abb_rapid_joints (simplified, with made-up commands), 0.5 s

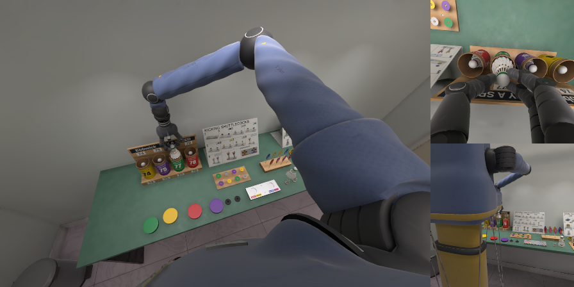R joints 97 13 -113 94 -68 5 81, 754 52 272, 0 0 -100, -1 100 0, 19, tips 0 -23 177, 15 19 178, -15 18 178. Torso joints 904. Base. Camera 134 -27 937, 63 -20 -75, -30 -95 0
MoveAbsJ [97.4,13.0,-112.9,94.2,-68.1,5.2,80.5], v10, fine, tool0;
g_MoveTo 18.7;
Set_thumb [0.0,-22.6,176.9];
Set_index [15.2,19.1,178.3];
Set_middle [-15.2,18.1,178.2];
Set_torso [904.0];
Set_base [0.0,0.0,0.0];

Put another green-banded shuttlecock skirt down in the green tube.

MoveAbsJ [95.7,12.5,-114.6,93.6,-66.2,3.3,80.4], v80, fine, tool0;
g_MoveTo 3.9;
Set_thumb [0.0,-19.6,176.2];
Set_index [15.2,15.6,177.2];
Set_middle [-15.2,16.7,177.7];
